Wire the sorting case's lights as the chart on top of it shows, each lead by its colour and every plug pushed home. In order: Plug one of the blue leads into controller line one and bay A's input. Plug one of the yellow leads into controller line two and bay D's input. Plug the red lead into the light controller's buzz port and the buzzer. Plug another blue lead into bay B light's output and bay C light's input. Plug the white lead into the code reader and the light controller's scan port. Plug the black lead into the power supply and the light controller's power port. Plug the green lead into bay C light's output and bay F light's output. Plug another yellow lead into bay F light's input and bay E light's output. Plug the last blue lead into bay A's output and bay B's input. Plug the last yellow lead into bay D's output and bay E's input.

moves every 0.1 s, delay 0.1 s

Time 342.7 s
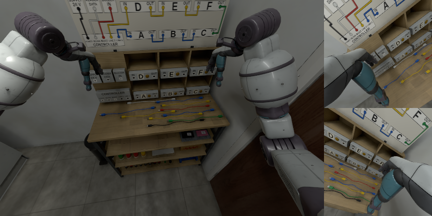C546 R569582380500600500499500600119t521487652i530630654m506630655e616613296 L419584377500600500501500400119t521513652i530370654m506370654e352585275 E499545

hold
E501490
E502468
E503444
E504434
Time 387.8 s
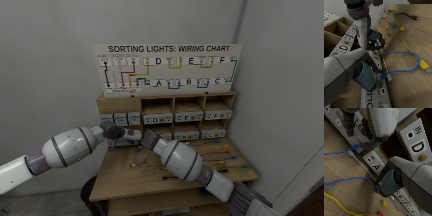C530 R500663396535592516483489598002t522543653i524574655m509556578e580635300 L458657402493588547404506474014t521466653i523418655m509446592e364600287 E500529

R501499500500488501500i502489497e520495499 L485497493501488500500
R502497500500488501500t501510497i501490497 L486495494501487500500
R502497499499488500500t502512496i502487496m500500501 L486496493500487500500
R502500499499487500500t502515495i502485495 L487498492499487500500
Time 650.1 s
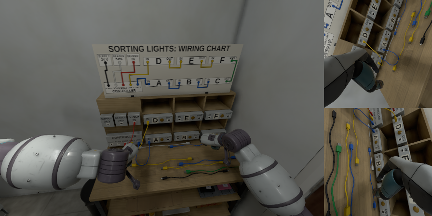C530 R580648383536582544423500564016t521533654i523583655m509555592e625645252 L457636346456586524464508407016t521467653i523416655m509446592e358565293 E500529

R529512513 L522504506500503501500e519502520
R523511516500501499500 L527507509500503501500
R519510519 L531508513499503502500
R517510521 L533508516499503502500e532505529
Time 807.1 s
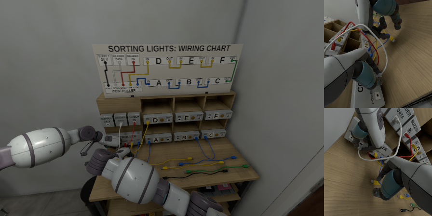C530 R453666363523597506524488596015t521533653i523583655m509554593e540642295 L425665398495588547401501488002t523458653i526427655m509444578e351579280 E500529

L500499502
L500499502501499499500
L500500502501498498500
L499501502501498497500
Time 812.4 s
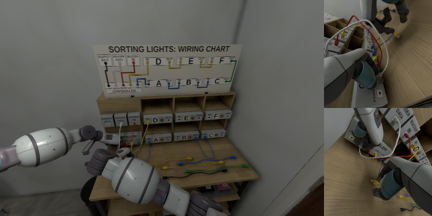C530 R453666364523597507524488596015t521533653i523583655m509554593e540642296 L424666404498587549401506485001t525457653i524427655m509444578e352581282 E500529

L497502508
L497502507
L498502506
L499501505
L499501503
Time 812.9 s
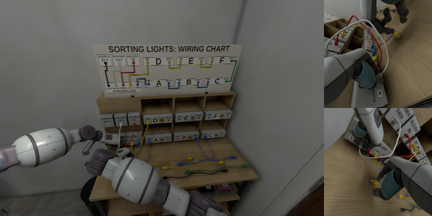C530 R453666364523597507524488596015t521533653i523583655m509554593e540642296 L424666404498587549401506485002t524458653i524427655m509444578e352581282 E500529

L500500502
L500500501
L500500501
hold
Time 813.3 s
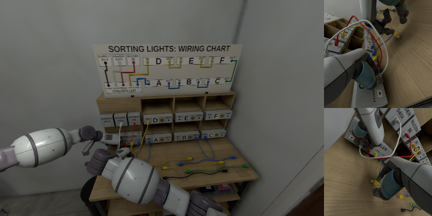C530 R453666364523597506524488596015t521533653i523583655m509554593e540642295 L424666403497587550401506485002t524458653i524427655m509444578e352581281 E500529

hold
L500500500
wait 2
L501500500t502478492i504523491
Lt500492498i501508498
L501500501t500501500i500499500
hold
Li500499500
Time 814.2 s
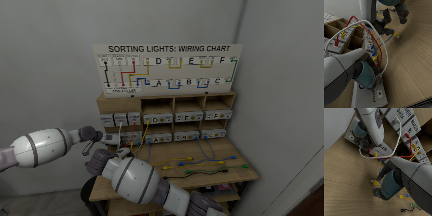C530 R453666364523597506524488596015t521533653i523583655m509554593e540642295 L425665403497587550401506484005t523460653i524426655m509444578e352581281 E500529

Lt500500499
Lt500502500i500497500
L500500500t499505500i499493500m500502503
Lt498506500m500501505
Lt498504500i499497500m500501510
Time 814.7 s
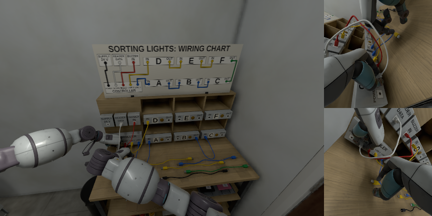C530 R453666363523597506524488596015t521533653i523583655m509554593e540642295 L425665403497587550401506484010t523464653i523420655m509445580e352581281 E500529

Lt499501500
Lm500500504
Lm500500503
Lm500500503
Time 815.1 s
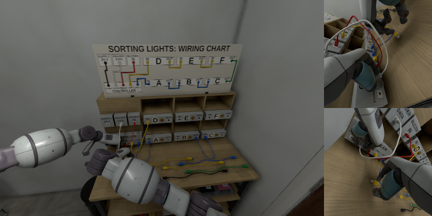C530 R453666363523597506524488596015t521533653i523583655m509554593e540642295 L425666403497587550401506484013t522466653i523419655m509446591e352581281 E500529

hold
Lm500500503
R501499499500499500500e504498504 L500499500
R503499497500498500500e509496507 L500497499
R505499495500496500500e514495507 L500495499
R508498492500495500500e518496506 L500492498
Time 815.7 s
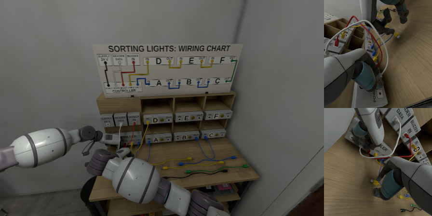C530 R454666362523597507522488597015t521533653i523583655m509554593e543640297 L425665402497587550401506485013t522466653i523419655m509446593e352580280 E500529

R510496489500493500500 L499490497
R513496486499492500500 L498489496
R516495485499490500500 L498488496
R520495485499489498500 L496488495
